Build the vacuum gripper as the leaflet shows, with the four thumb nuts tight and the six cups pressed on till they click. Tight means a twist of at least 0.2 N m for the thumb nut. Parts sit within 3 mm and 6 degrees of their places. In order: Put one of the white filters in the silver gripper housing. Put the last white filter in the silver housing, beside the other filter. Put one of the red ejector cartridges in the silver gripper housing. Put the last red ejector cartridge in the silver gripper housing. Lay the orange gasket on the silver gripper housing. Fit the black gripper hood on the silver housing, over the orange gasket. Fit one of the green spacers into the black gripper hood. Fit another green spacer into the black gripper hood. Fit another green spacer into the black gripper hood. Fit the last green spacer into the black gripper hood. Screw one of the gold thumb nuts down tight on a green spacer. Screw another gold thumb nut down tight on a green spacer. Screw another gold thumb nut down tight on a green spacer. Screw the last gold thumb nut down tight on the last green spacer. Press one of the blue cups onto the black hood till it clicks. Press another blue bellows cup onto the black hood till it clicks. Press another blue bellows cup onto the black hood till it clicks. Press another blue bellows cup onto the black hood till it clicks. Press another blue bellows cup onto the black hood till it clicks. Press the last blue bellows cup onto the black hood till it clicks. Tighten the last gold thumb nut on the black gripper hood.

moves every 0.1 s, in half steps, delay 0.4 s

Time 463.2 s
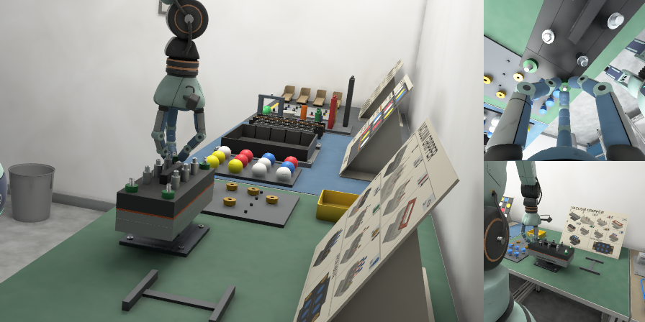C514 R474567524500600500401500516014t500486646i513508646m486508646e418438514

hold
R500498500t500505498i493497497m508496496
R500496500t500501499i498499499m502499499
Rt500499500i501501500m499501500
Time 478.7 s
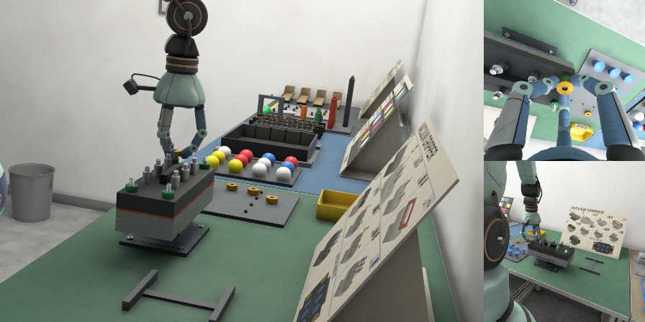C514 R474565524500600500537500593020t500482646i517508647m485508646e417437514

R503500503498620499500
R502498501498620499500
R502498501498616499500
R503500503500618500500
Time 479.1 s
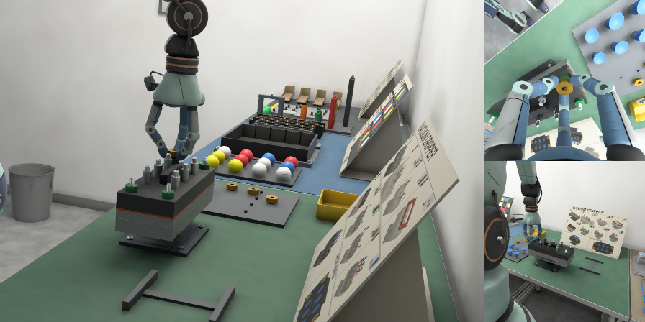C514 R473565524500600500596500529020t500482646i516508646m484508646e417437514

R503500503500620500500
R503500500498618499500
R503500500498618499500i482489489m518493490
R503498500500618500500
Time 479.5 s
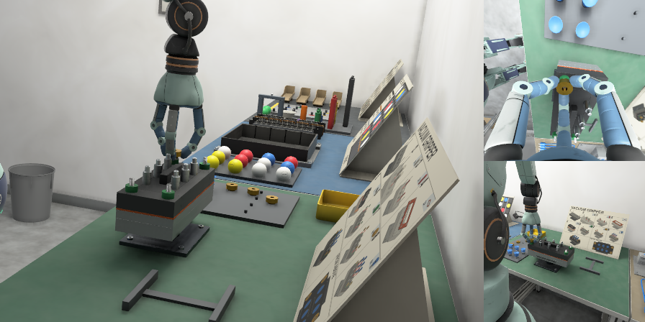C514 R473565524500600499575500434020t500482646i516509646m484508646e417437514

R503500500500618500500
R503500500498618499500t500513494i484491491m515493492
R503498500498620499500t500505498i493496497m507497497
R503500500500614500500t500499500i501500500m499500500
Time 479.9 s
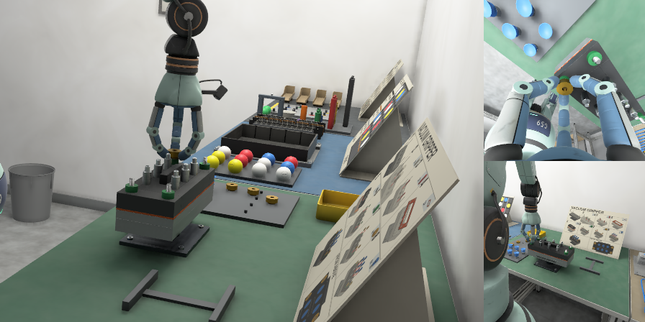C514 R473565524500600500496500400020t500483646i516509646m484508646e417437514

R501500498500578500500t500497500i502501500m498501500
R500500500500530500500t500495500i503502500m496502500
R500500500t500494500i504503500m495502500
Rm496502500
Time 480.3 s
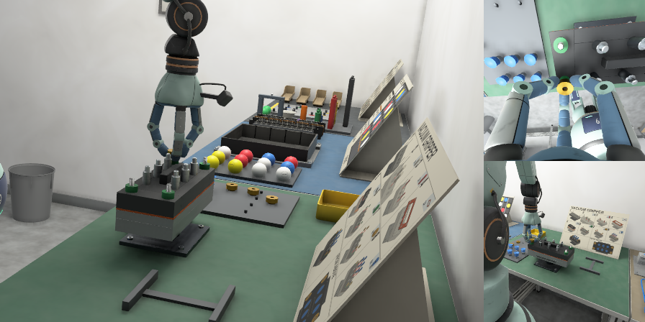C514 R474565524500600500419500442021t500482646i517509647m484509646e417437514

R500500500500496500500m498501500
R500500500500458500500
R500500500500412500500
R500500500500390500500
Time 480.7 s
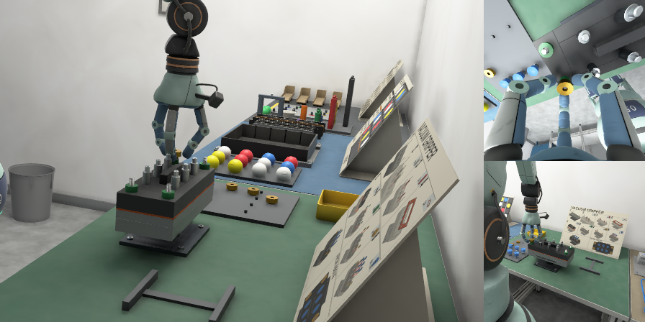C514 R474565524500600501407500463029t500477646i520511647m480511646e417437514

R500500500500384500500
R500500500500382500500
R500500500500382500500
R500500500502382501500
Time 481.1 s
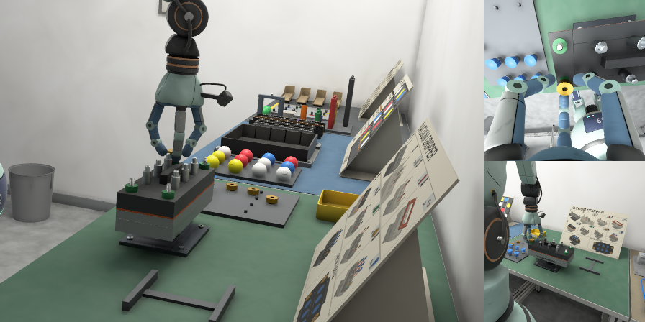C514 R474565524500600500425500434034t500475647i522512647m478512646e417437514

R500500500502382501500
R500500500502382501500
R500500500501382498500
R500500500501382498500
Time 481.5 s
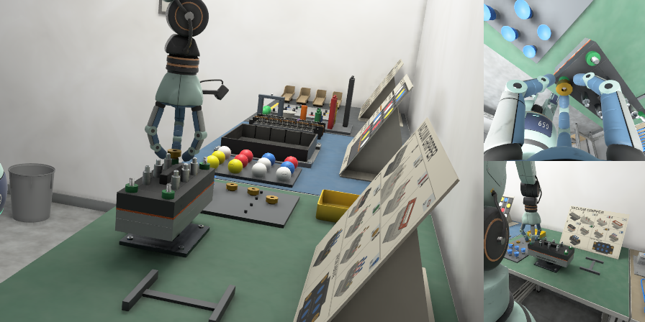C514 R474565524500600499515499401034t500475647i522512647m478512646e417437515

R500500500500382500500
R500500500502382501500
R500500500502382501500
R500500500500380500500
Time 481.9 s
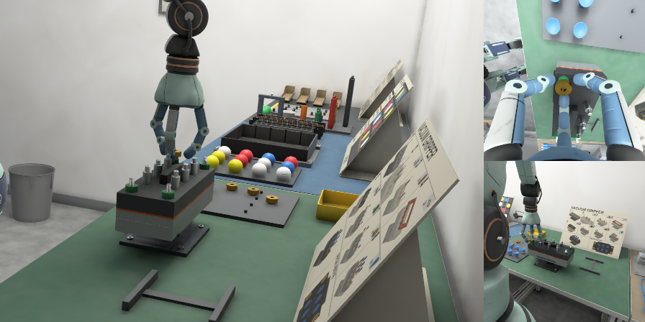C514 R474565524500600500587500450034t500475647i522512647m478512646e417437514

R500500500500382500500
R500500500500384500500
R500500500500380500500
R500500500500380500500
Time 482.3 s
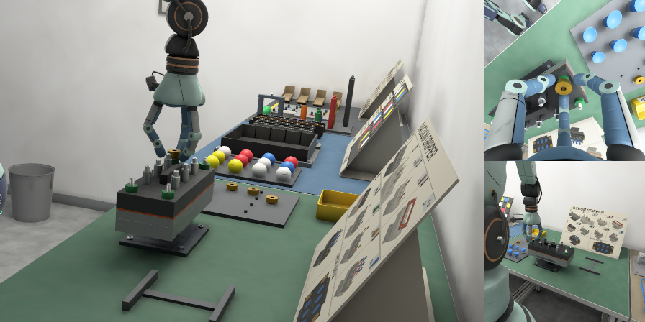C514 R474565524500600500593500537034t500475647i522512647m478512646e417437514

R500500500502384501500
R500500500502382501500
R500500500501382498500
R500500500501382498500
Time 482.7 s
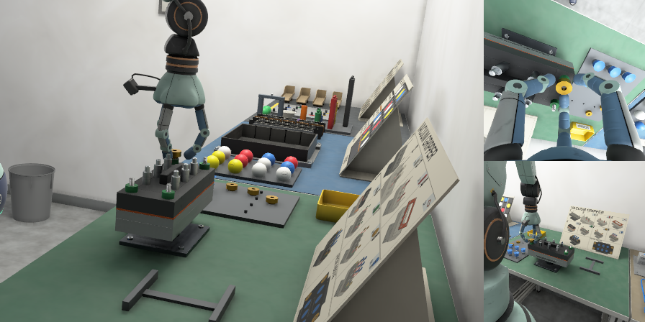C514 R474565524500600500529500596034t500475647i522512647m478512646e417437514

R500500500500384500500t500503500i496498500m503499500
R500500500500380500500t500505500i495497500m504498500
R500500500500384500500
R500500500500424500500t500505500i495497500m504498500
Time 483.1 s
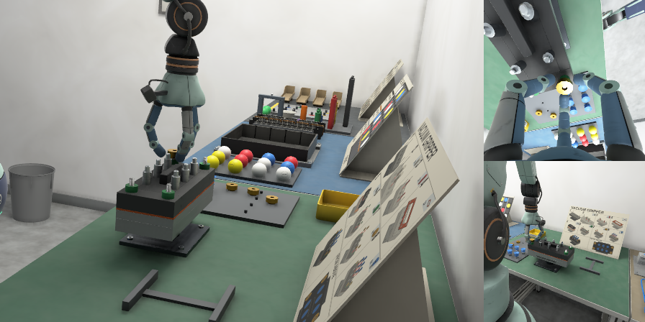C514 R474565524500600500443500582034t500475647i522512647m478512646e417437514

R500500500500472500500t500505500i499499499m504498500
R500500500500494500500t500505500i500499499m504498500
Rt500502499i495496498m503498499
R500500500500504500500t500507496i488492494m510495495
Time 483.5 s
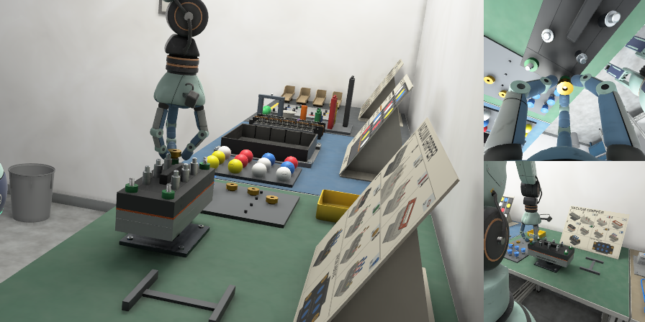C514 R474565524500600500402500518026t500479647i518511647m482511646e417437514

R500500500500540500500t500510495i483489492m514492492
R501500498500588500500t500510495i485490492
R501500498500612500500t500511495i484491492
R500500500500618500500t500512494i483490490m515491491
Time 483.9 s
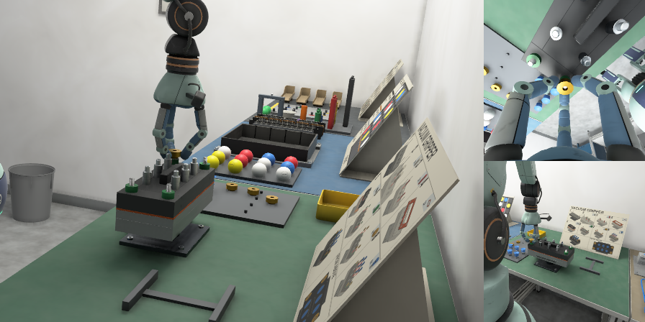C514 R474565524500600500400500506023t500482647i517511647m483510647e417437514

R500500500498618499500t500513493i481489489m516489490
R500500500497618500500t500514493i480489489m517489490
R500498500500620500500
R500498500500618500500
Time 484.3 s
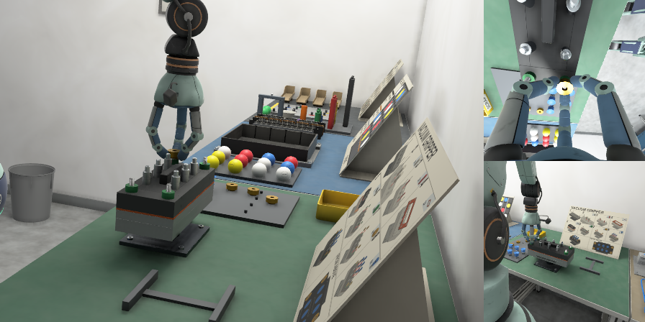C514 R474565524500600500425500566020t500482646i516510647m485510646e417437514

R502500501500618500500
R502500501500618500500
R500498500500616500500
R500500500500618500500
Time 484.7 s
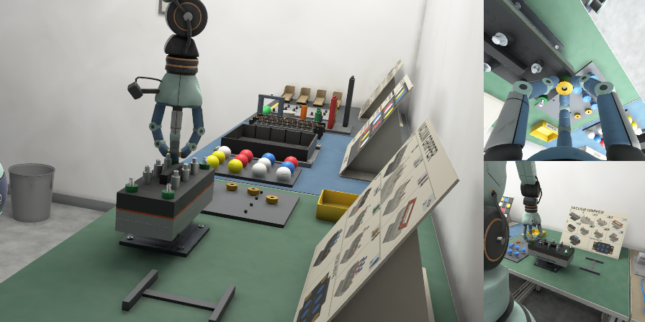C514 R474565524500600500505500600020t500482646i515510646m485509646e417437514

R502500501499618502500
R502498501499618502500
R502500501498618499500
R500500500498618499500i483489490m517490490
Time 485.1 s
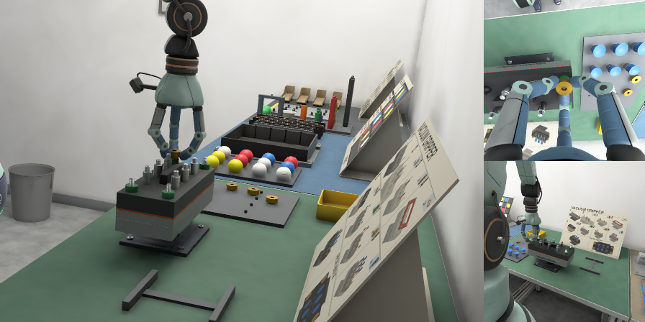C514 R474565524500600500581500558020t500482646i515509646m485509646e417437514

R500498500500618500500
R502500501500616500500
R502500501498618499500
R500498503498618499500
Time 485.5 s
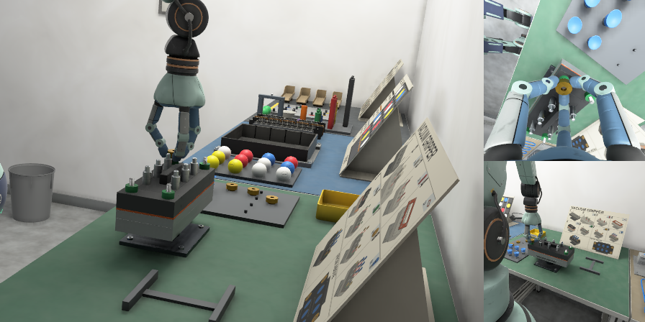C514 R474565524500600500596500473020t500482646i515509646m484508646e418438514

R502500501500618500500
R502500501500618500500
R502498501498618499500
R502500501498620499500t500513494i486490492m515491491
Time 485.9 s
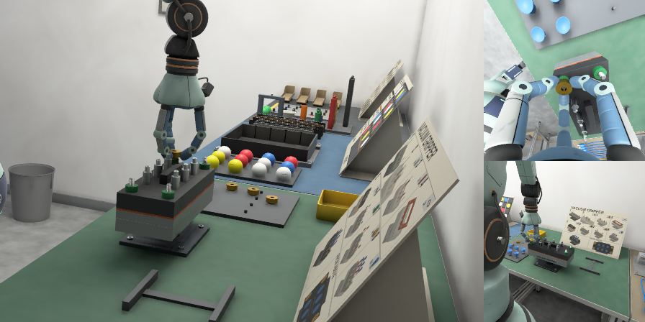C514 R474565524500600500550500413020t500482646i515509646m484508646e417437514

R502500501500618500500t500505498i494496497m506496497
R502500501500614500500t500499500i501500500m499500500
R502500501500576500500t500497500i502501500m498501500
R502500501500528500500t500495500i503502500m496502500
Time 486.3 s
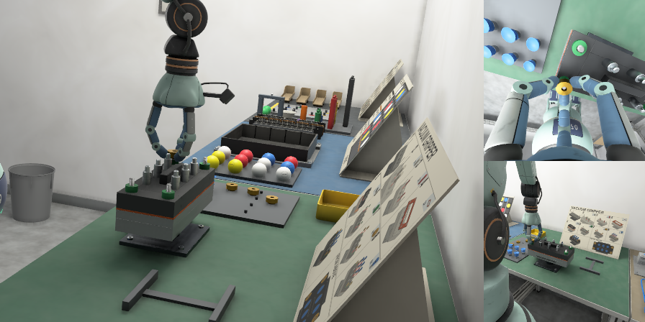C514 R473566524500600500452500412020t500482646i515510646m484509646e417437514

Rt500494500i505503500m495502500
R500500500t500496500
R500500500500496500500i503501500m498501500
R500500500500460500500
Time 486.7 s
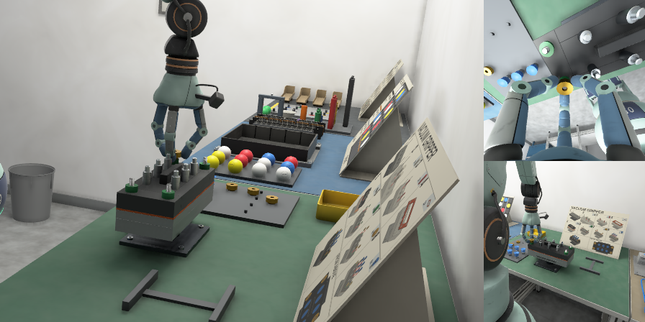C514 R474565524500600500408500461025t500480646i517511647m482511646e417437514

R500500500500412500500i502500500
R500500500500388500500
R500500500500384500500
R500500500502382501500
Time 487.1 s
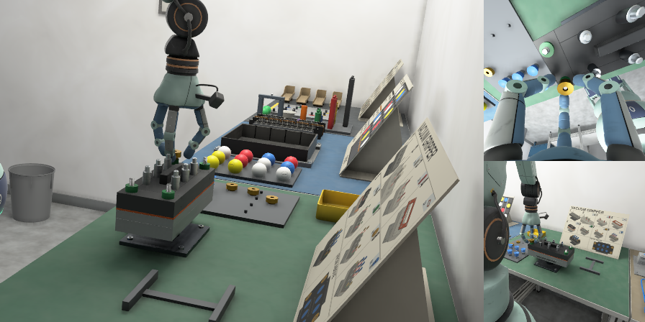C514 R474565524500600500408500461033t500475646i520513647m478512646e417437514

R500500500502380501500
R498500499500382500500i499500500
R498500499500382500500
R500500500502382501500
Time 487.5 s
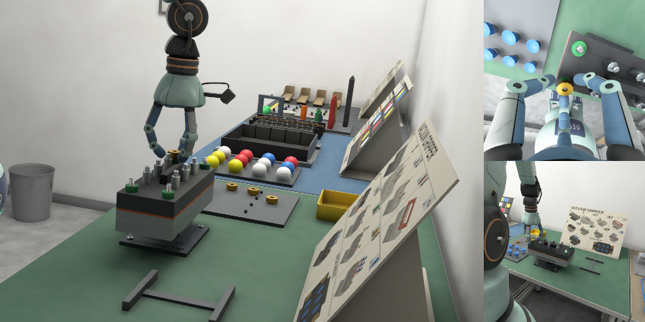C514 R474565524500600500471500404034t500475646i522513647m478512646e417437514

R500500500502382501500
R500500500501384498500
R501500498501382498500
R501500498502384501500
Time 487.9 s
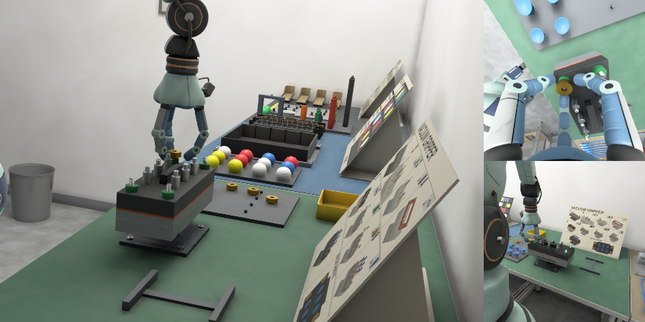C514 R474565524500600499557500418034t500475646i522513647m478512646e417437515

R500500500502382501500
R500500500500384500500
R500500500500382500500
R500500500500382500500
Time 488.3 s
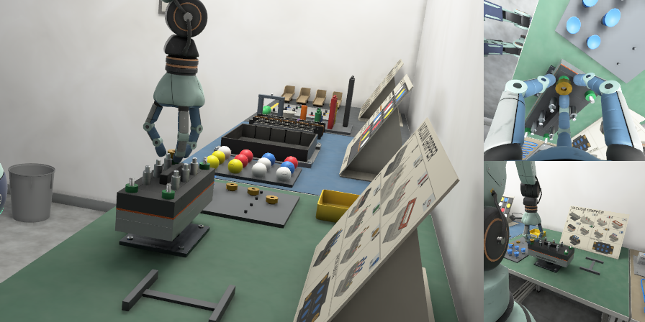C514 R474565524500600500600500494034t500475646i521513647m478512646e417437514

R500500500500380500500
R500500500500380500500
R502500501502382501500
R500500500502384501500
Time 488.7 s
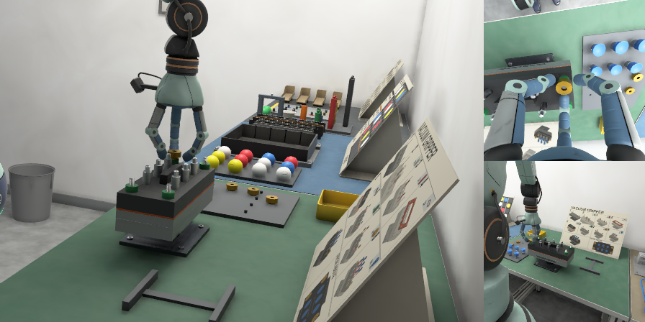C514 R474565524500600500576500565034t500475646i521513647m478512646e417437514

R500500500501382498500
R500500500501382498500
R500500500500382500500t500503500i497498500m503499500
R500500500500382500500t500504500i496497500m504498500
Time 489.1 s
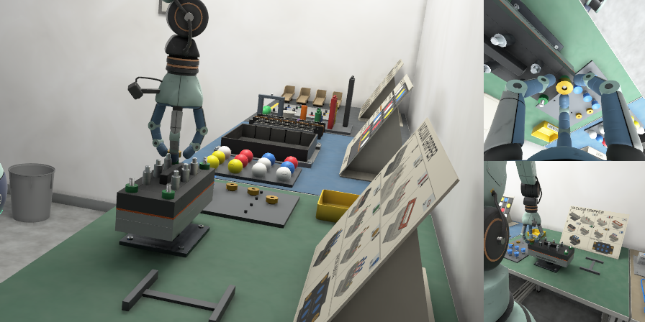C514 R474565524500600500485500599034t500475646i521513647m478512646e417437514

R500500500500384500500t500504500i496497500
R500500500500422500500t500504500i496497500m504498500
R500500500500468500500t500504500i500499499m504498500
Rt500504500i500500499m504498500
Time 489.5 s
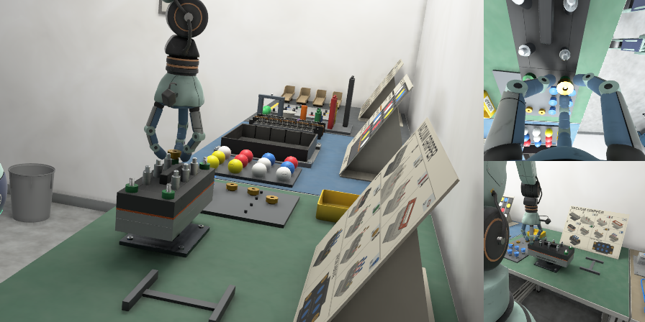C514 R474565524500600500413500550031t500477646i520512647m479512646e417437514

Rt500501499i496497498m502499499
R500500500500504500500t500505498i489494496m508495496
R500500500500542500500t500506497i488493495m509494495
R500500500500588500500t500508496i487493494m511494494
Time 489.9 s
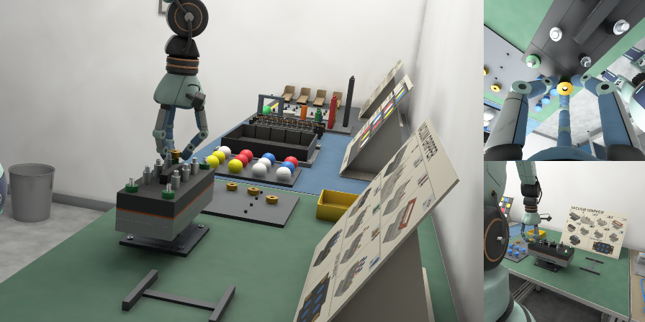C514 R474565524500600500400500505024t500481646i518511647m483510647e417437514

R500500500500612500500t500509496i485493493m513492493
R502500501500618500500t500510495i483493492m514491492
R502500501498618499500t500512495i482492491m516490491
R502500501498618499500t500513494i480491490m517490490
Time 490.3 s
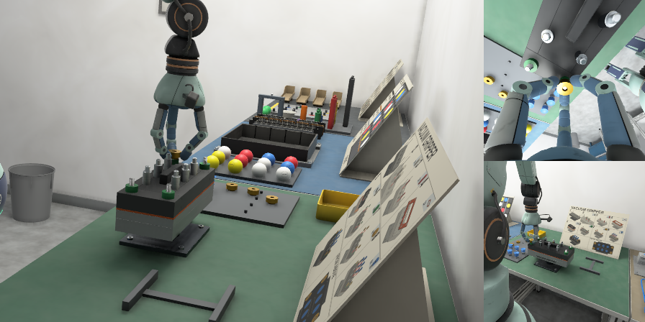C514 R474565524500600500402500518021t500482646i517509646m484510646e417437514

R502500501500618500500i480492490
R502500501500616500500
R502500501500618500500m517490490
R502500501500618500500
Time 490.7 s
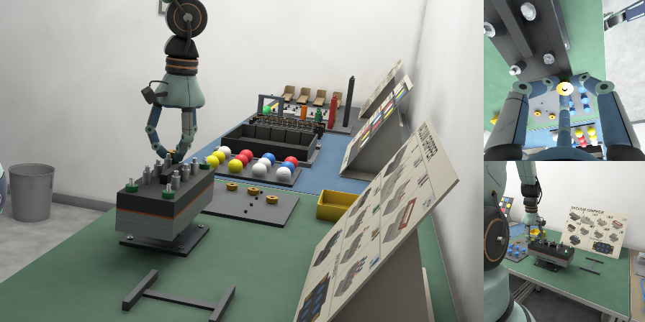C514 R474566524500600500461500592020t500482646i517508646m485509646e417437514

R502500501500618500500
R502500501500620500500
R502500501500618500500
R503500500499616502500
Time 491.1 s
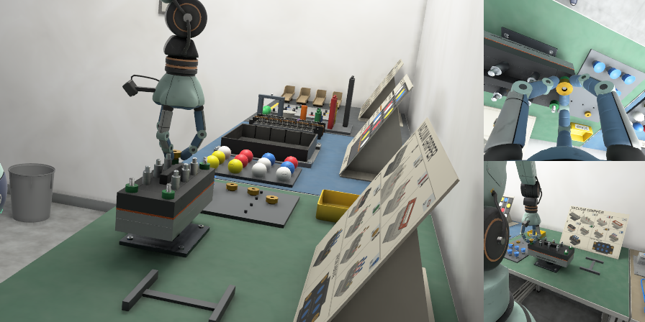C514 R473566524500600500537500593020t500482646i517508646m485509646e417437514

R503500500499618502500t500514493i481494490
R502500501498618499500
R502500501498616499500
R503500500500620500500
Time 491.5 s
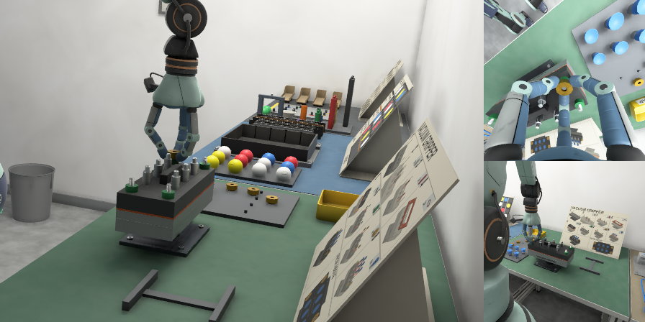C514 R473566524500600500598500518020t500482646i516508646m484509646e417437514

R503500500500618500500
R501500498498618499500
R500500500498616499500
R500498500500618500500
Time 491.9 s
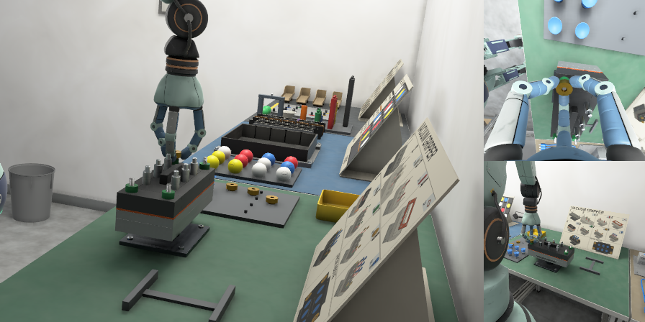C514 R473566524500600500575500434020t500482646i515509646m483508646e418438515

R500498500500618500500
R500500500499618502500t500511495i485493493m516491491
R500500500499616502500t500505498i493497497m507496497
R500500500498614499500t500499500i500501500m499500500
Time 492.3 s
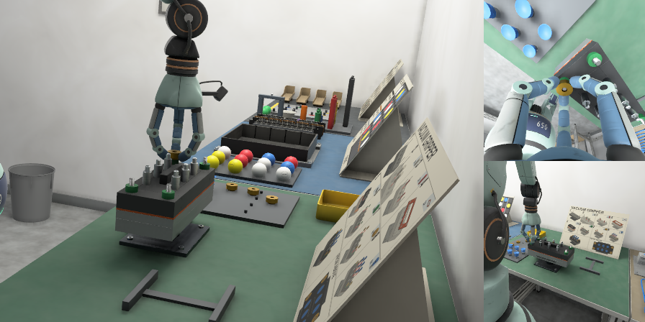C514 R474566524500600500495500400020t500483645i515509646m483509646e418438514

R500500500498578499500t500497500i501502500m497500500
R500500500500532500500t500495500i502504500m495500500
hold
hold
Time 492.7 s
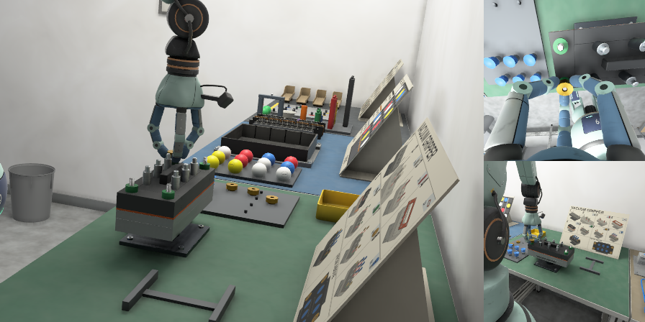C514 R474566524500600500419500441021t500483646i517509646m484510646e418438514

R500500500500456500500t500498500i502501500m499501500
R500500500500414500500
R500500500500398500500t500499501
R500500500500398500500t500499501i501500500
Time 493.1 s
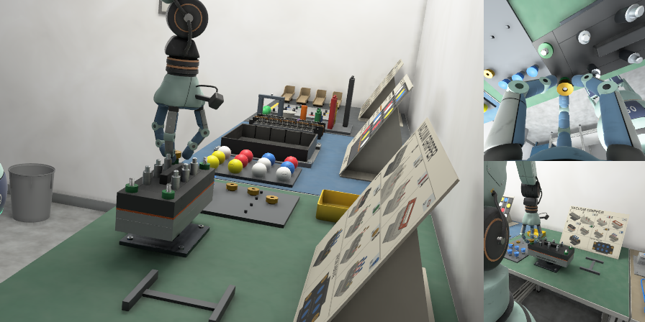C514 R474566524500600500407500463029t500478646i519512646m479511646e418438514

R500500500502398501500i501500500
R500500500502398501500t500499500
R500500500500400500500
R499500502500398500500t500505500i496497500m504498500
